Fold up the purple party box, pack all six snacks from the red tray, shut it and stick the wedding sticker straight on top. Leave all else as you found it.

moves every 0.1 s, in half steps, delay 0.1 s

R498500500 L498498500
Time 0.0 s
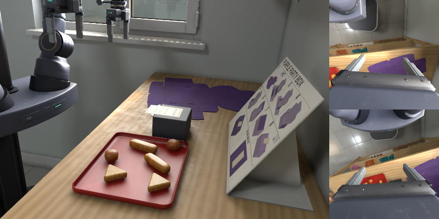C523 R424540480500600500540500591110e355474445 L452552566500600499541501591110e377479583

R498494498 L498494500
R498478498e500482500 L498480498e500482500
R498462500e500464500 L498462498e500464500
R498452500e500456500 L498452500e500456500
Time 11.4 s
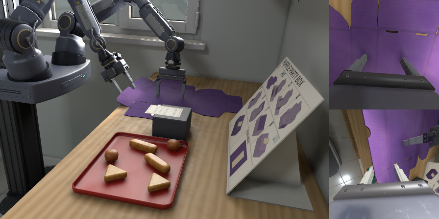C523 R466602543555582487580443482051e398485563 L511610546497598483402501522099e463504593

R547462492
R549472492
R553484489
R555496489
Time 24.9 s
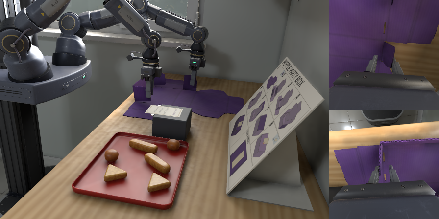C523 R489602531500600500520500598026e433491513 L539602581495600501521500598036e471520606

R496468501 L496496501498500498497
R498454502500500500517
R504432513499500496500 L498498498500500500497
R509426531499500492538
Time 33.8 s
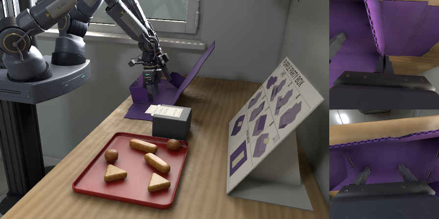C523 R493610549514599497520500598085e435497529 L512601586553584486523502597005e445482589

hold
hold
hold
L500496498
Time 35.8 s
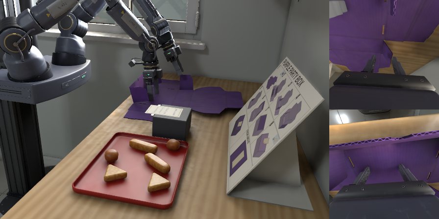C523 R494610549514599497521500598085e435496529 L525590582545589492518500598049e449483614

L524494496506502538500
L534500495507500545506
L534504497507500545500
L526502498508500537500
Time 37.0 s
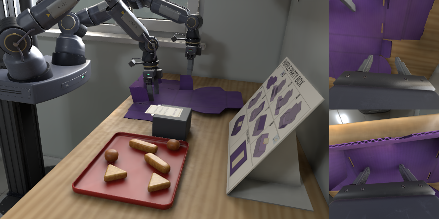C523 R494610549514599497521500598085e435496529 L534589582500600499519501598065e466507612

hold
hold
L498498498
hold
L498506498502500502497
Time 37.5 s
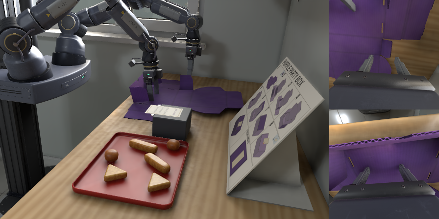C523 R494610549514599497521500598085e435496529 L534589582500600499519501598062e466507612

L499524496503500506500
L500536488499500508497
L495530470491500508500
L491520459483500507497
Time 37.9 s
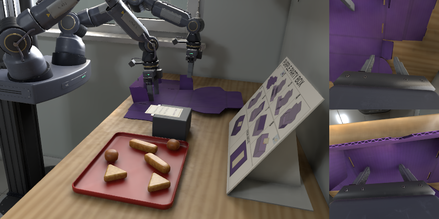C523 R494610549514599497521500598085e435496529 L535593581496600500519501598056e468511610

L492508465481500505500
L495502470476500504497
L495500470474500504500
L493504469474500504497
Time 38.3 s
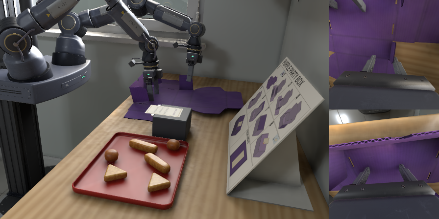C523 R494610549514599497521500598085e435496529 L534596573492599486518516597050e470515612

L493508467472500504500
L493514467472500504497
L493522471477500506500
L494526475483500505497
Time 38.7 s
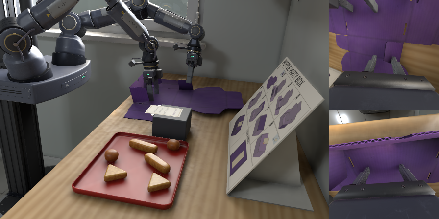C523 R494610549514599497521500598085e435496529 L532598567489594466518535592044e471520616

L495528479
L495528485498500500497
L496526488
L497522492500500500497
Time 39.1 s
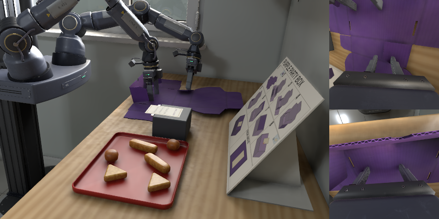C523 R494610549514599497521500598085e435496529 L532604562487590459517543589038e472525616

hold
L498500498504500499497
L499482504514500498500
L500464514523500494500
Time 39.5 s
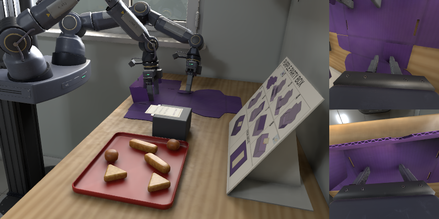C523 R494610549514599497521500598085e435496529 L532606562487591460517541590032e472526615

L503452530531500493500
L505458542536500494500
L507470545534500495500
L509490545529500493497
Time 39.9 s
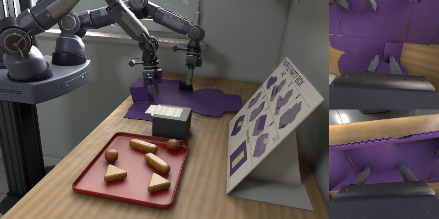C523 R494610549514599497521500598085e435496529 L533598568491598480518521596032e470517610

L509516545525500490500
L508526539518500489500
L504518522
L501504506504500497497
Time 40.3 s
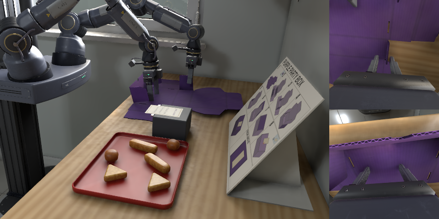C523 R494610549514599497521500598085e435496529 L535600577497600499519502598029e469514608

hold
L498498498500500500497
hold
L498498498500500500497
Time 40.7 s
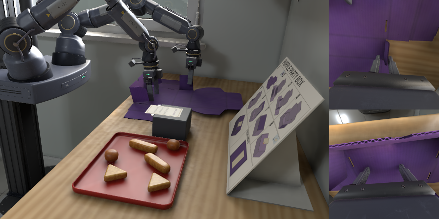C523 R494610549514599497521500598085e435496529 L535601578498600500519500598023e469514608

hold
L498498498500500500497
hold
L500500500500500500497
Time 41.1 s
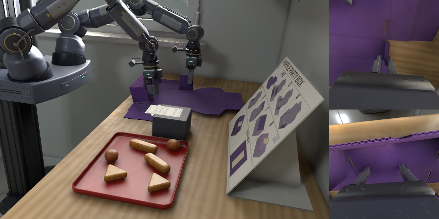C523 R494610549514599497521500598085e435496529 L535601578498600500519500598017e469514608

hold
L498500498500500500497
L498498498
L498498498500500500497
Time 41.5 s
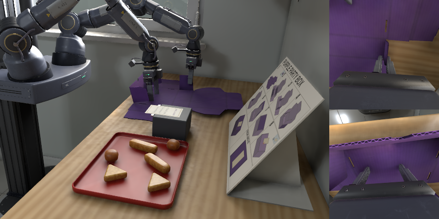C523 R494610549514599497521500598085e435496529 L535601578498600500519501598011e469514608

hold
L498498498500500500497
hold
hold
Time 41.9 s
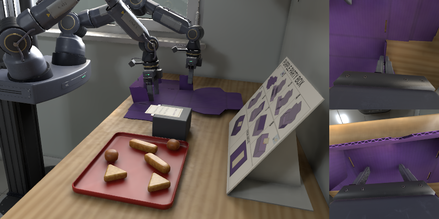C523 R494610549514599497521500598085e435496529 L535601578498600500519500598003e469514608

hold
hold
L497498496500500500506
hold
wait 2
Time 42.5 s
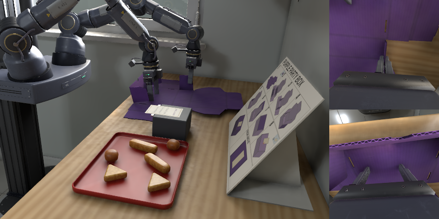C523 R494610549514599497521500598085e435496529 L535601578498600501518500598003e469514608

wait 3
L497494496496500490500
L493490497495500481500e482460529
L491488497494500473500
L488486498493500469500
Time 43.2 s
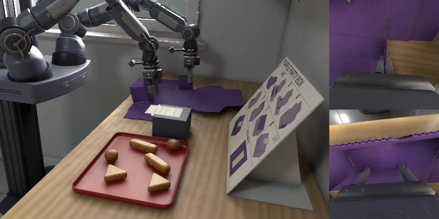C523 R494610549514599497521500598085e435496529 L534600578508600499518500598003e467510610

L484486499493500467500
L482484501492500465500
L478484502492502461500
L478486502492500463500
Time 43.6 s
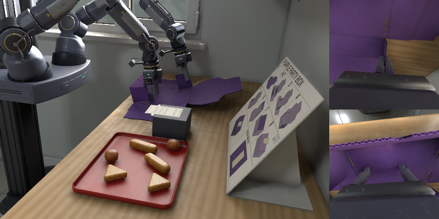C523 R494610549514599497521500598085e435496529 L532597579535593494518500598003e459496615

L480488501495500470500
L482494499497500480500
L484498499497500484500
L479504497496500488500
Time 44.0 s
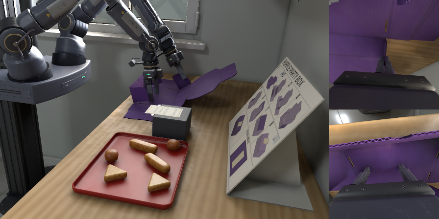C523 R494610549514599497521500598085e435496529 L529596580555583490518500598003e451486604

L480502499498500488500e469506371
L476500500498502486500
L470500501498502488500
L466504503499500494506
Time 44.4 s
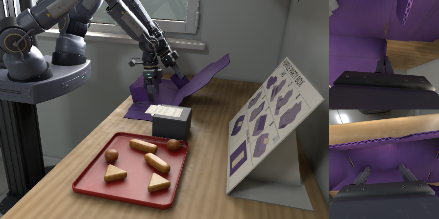C523 R494610549513599497521500598085e435496529 L525595580564576487519500598003e444486577

L462508504500500502500
L460512502501502508500
L460516502502502512500
L464518502502502514500
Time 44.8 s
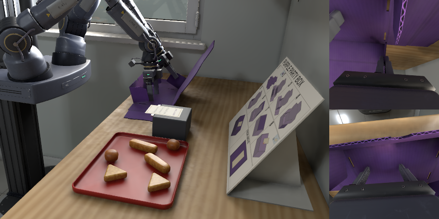C523 R494610549513599497521500598085e435496529 L519596582564576488518500598003e440487569

L466520503502502514500
L468522503502502514500e505492521
L470522503502502514500
L472522503503502516500
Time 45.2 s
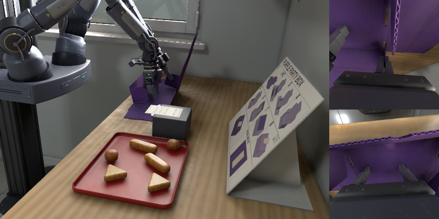C523 R494610549513599497521500598085e435496529 L513599583559580489518500598003e440486572

L476520500503502516500
L484514499
L489510498501502506500
hold
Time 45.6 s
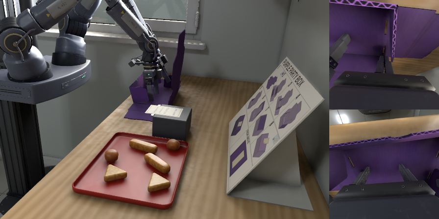C523 R494610549513599497521500598085e435496529 L510602583554584490518501598003e442485576

hold
R497500496500500500489
R497482496500500500463
R492452489500500500500
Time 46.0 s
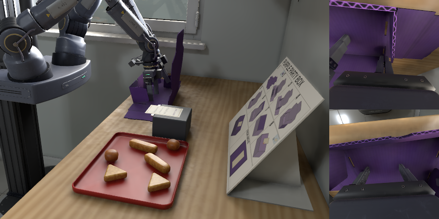C523 R494610548513599497521500598085e435496528 L510602583553584490518501598003e442484577

R485426482501498504460
R477418471501496508460
R474422464502496510460
R471422460502496510460
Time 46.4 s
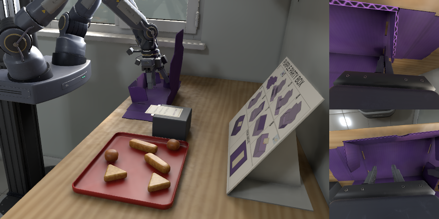C523 R490595544509600498519500598035e430488523 L510602583553584489519501598003e442484578

R469430460502496512472e471466448
R469460458502498510500
R468490453501500506500
R464508453501500504500
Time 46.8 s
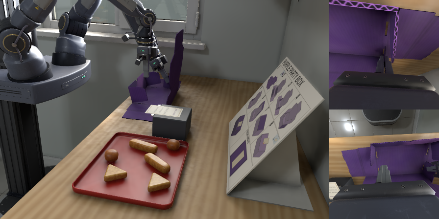C523 R484583535503600500517500599000e423480512 L510602583553584489519501598003e442484577

R466512455501500504500
R474526466
R484540476500500502500
R498534488
